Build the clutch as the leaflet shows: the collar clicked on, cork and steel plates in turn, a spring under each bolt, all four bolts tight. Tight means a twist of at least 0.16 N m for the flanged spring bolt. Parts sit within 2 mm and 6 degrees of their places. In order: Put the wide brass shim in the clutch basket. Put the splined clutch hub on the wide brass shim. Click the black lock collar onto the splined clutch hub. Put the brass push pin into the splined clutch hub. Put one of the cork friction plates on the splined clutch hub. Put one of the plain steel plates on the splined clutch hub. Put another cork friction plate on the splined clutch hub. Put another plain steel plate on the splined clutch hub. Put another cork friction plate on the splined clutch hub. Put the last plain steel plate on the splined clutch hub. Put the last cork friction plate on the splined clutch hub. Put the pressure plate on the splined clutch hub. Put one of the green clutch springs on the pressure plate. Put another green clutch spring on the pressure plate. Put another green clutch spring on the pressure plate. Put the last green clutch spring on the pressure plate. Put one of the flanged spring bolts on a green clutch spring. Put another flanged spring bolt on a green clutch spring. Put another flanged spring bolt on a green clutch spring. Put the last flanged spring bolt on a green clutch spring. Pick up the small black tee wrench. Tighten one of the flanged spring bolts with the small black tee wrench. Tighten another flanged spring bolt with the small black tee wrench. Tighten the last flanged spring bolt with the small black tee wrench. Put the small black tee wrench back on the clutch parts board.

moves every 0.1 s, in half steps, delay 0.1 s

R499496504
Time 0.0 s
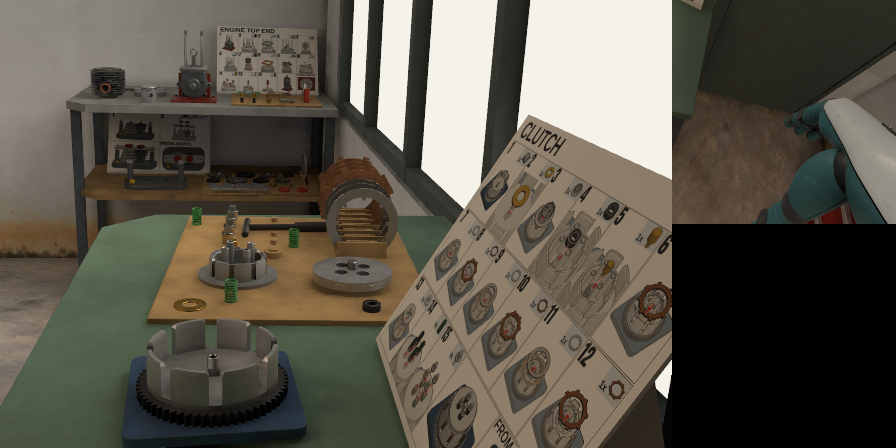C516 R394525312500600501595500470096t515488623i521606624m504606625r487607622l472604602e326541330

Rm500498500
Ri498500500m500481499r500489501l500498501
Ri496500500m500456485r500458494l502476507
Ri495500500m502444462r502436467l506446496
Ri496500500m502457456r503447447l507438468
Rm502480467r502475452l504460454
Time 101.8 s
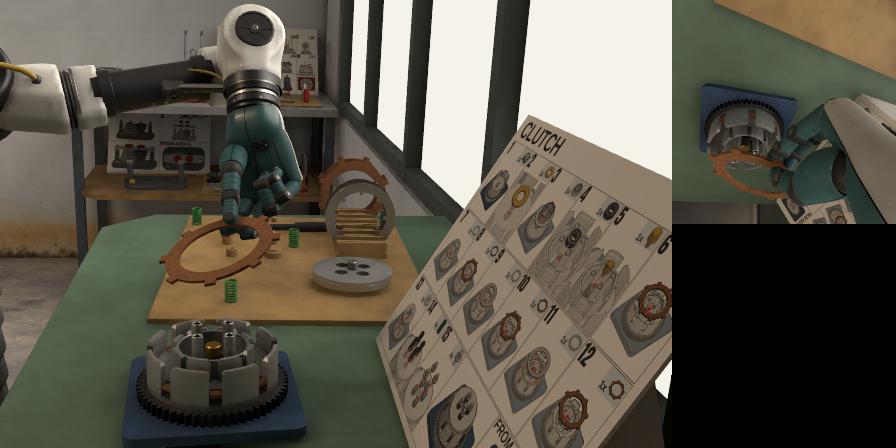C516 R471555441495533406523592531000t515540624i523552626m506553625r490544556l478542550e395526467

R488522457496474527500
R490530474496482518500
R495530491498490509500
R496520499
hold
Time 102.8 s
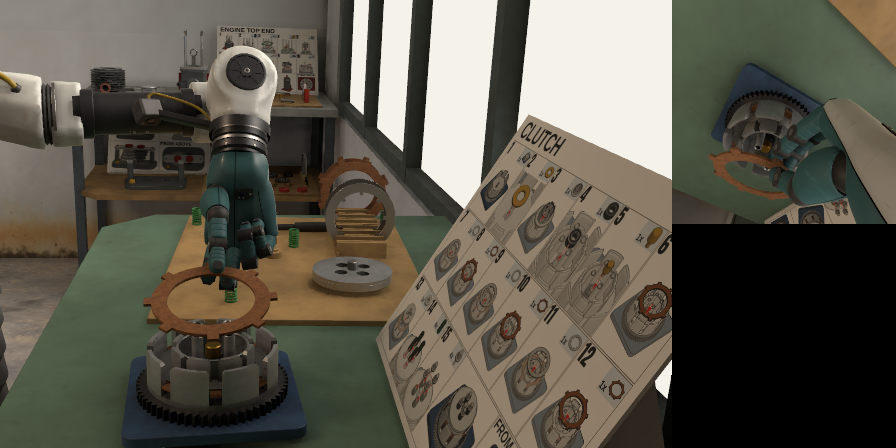C516 R470563432505531405500595531000t515540624i523552626m506553625r490544556l478542550e393526464

R497514500513500500500
R497510500513500500500
R496510502
R497508500
R499510502503498500500
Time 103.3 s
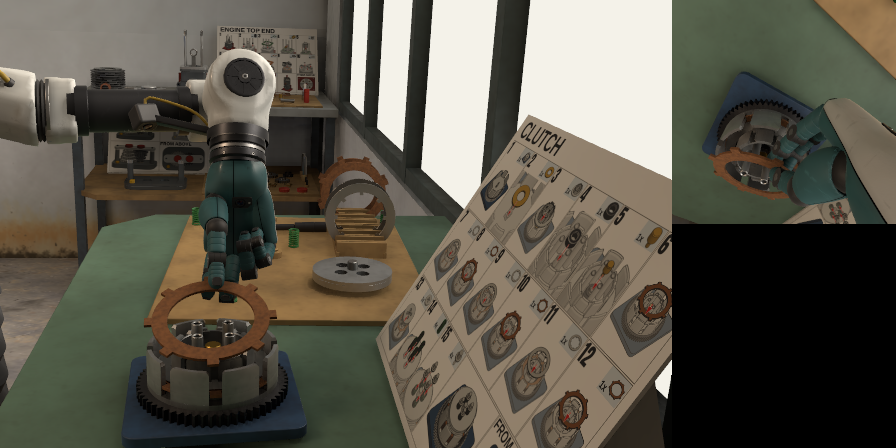C516 R469568432505539408501592540000t515540624i523552626m506553625r490544556l478542550e392525462

R499508502
R497504500500500500500
hold
hold
R498496503t501512495i498492497m500493496
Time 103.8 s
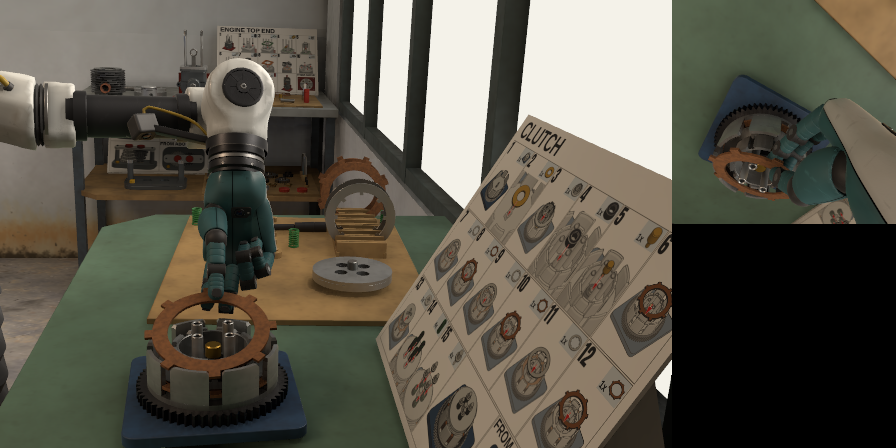C516 R470570432506540409500592540000t515540624i523552626m506553625r490544556l478542550e392525462

Rt500504499i500497499m500498499
R498498503t500499500i500501500m500501500
R498496503503500500500t500497500i500504500m500503500
R499494504512500502500t500496500i500505500m500504500
R498492506523498503500t500497500i500504500
R498494509536498506500t501500500
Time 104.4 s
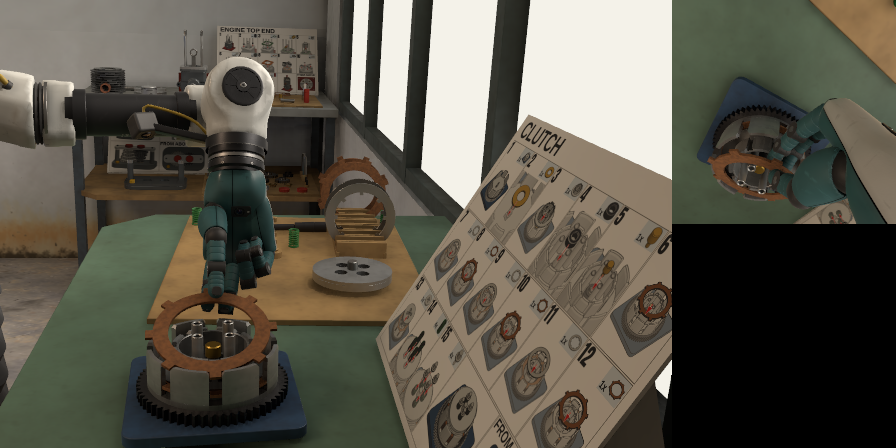C516 R470570433506545411500589545005t514536624i524556626m506556625r490544556l478542550e392523460

R497494510546498506500t500501500
R498496506552498505500
R499498502553498507500t500501500
R498502499553500504500i500501500m500502500
R500504497552500503500
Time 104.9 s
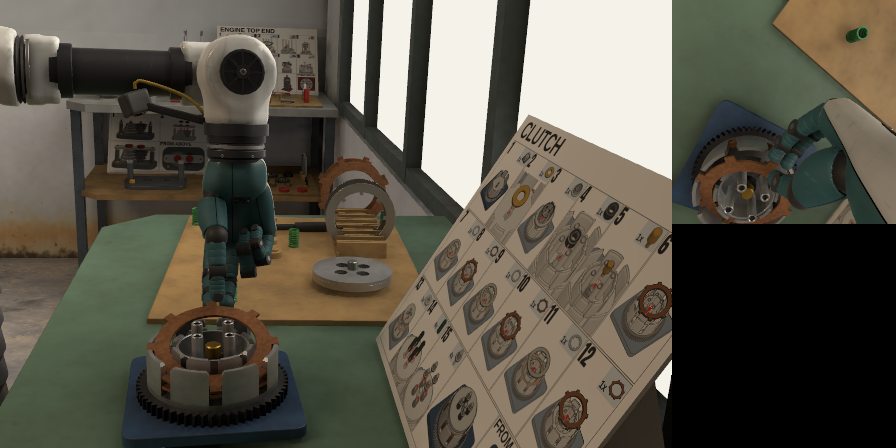C516 R469571435504577437494563577006t515536624i524558626m506558626r490544556l478542550e394509448

R498504496544500502500t500499500i500502500m500501500r500499502l500499501
R498500499534500502500i500501500r500498506l501498505
R497480500520500501500r500498504l500498504
R498460503507502501500r500498507l501499506
R503456510500510500500
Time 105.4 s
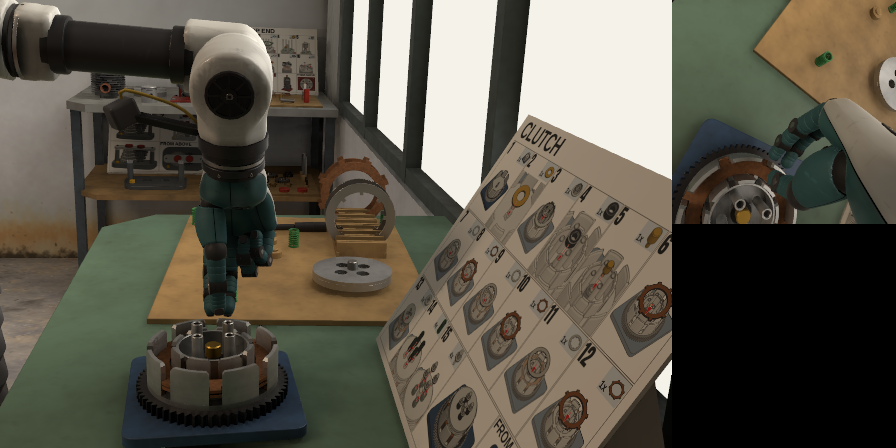C516 R470571435503593462494538592008t514536624i524559626m506559626r490541560l478540555e396503445

R508464519500520497500r500499505l501500504
R515472530500532497500
R519478538500542497500t501499501
R523482549502550494500
R525484556505554494500t500499500
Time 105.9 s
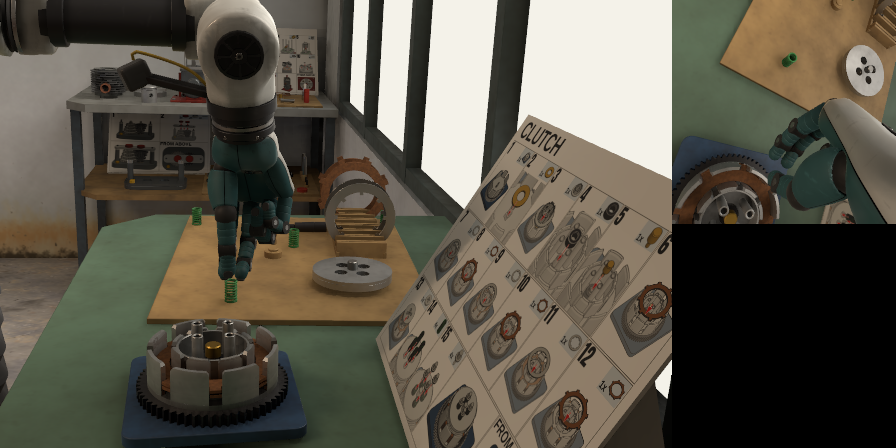C516 R473564442495593462518538591009t515535624i524559626m506559626r490540566l479540559e395501444

R525488558505554494500
R528490561508556493500
R529492564509556492500
R529492566509554492500
R528496571510554490500
